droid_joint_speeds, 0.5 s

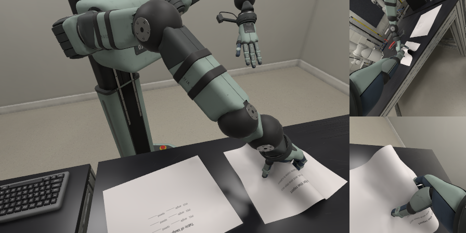R joints 104 0 -9 59 -41 -16 -35, 624 -111 812, 1 0 -100, 54 84 0, 71, tips 13 -1 105, 17 80 106, 4 84 105, -10 79 102. L joints 133 64 57 130 46 -9 -73, 410 170 968, 1 -1 -100, -58 81 -1, 23, tips 47 -87 62, 22 -121 81, 4 -125 90, -15 -122 82. Torso joints 691. Camera 627 -519 1258, -50 62 -60, 82 57 -9

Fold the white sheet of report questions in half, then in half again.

[0.04, 0.01, 0.00, 0.03, -0.02, -0.01, 0.01, 0.65, 0.003, 0.058, -0.004, -0.001, -0.034, 0.001, 0.000, -0.017, -0.001, 0.000, -0.002, 0.000, 0.00, 0.01, 0.00, 0.01, 0.00, 0.00, 0.00, 0.70, 0.000, 0.000, 0.000, 0.000, 0.000, 0.000, 0.000, 0.000, 0.002, 0.000, 0.000, 0.000, 0.000]
